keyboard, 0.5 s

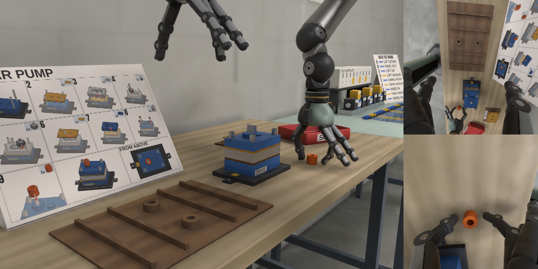R 298 266 940, 0 100 0, 75 0 -67, 46, tips 0 -33 145, 23 100 131, 0 31 147, -23 97 134. L -24 -6 666, 0 100 0, -75 0 66, 126, tips 0 76 145, 23 -103 129, 0 -74 147, -23 -103 129. Base. Camera 287, 0 21 98, 100 1 0

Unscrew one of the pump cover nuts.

R> a1 r56 w1 index 0 2 -2 ring 0 2 -2
